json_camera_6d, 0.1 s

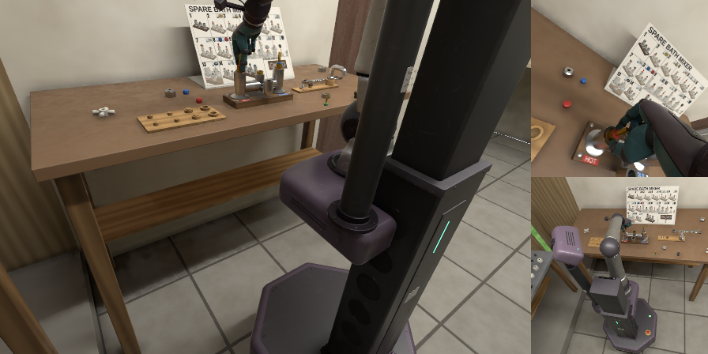R -76 -344 899, -5 84 53, -42 -50 76, 9, tips 16 29 124, 15 63 126, 7 45 70, -10 41 62, -22 41 56. Base. Camera 1151, 5 -84 -53
{"arm": {"position": [-0.076, -0.344, 0.899], "rotation": [-0.908, 0.188, -0.374, -0.416, -0.502, 0.758], "gripper": 0.009, "thumb": [0.016, 0.029, 0.124], "index": [0.015, 0.063, 0.126], "middle": [0.007, 0.045, 0.070], "ring": [-0.010, 0.041, 0.062], "little": [-0.022, 0.041, 0.056]}, "base": [0.000, 0.000, 0.000]}

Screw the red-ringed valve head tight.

{"arm": {"position": [-0.076, -0.344, 0.899], "rotation": [-0.908, 0.188, -0.373, -0.416, -0.502, 0.758], "gripper": 0.012, "thumb": [0.010, 0.028, 0.124], "index": [0.021, 0.064, 0.125], "middle": [0.007, 0.045, 0.070], "ring": [-0.010, 0.041, 0.062], "little": [-0.022, 0.041, 0.056]}, "base": [0.000, 0.000, 0.000]}
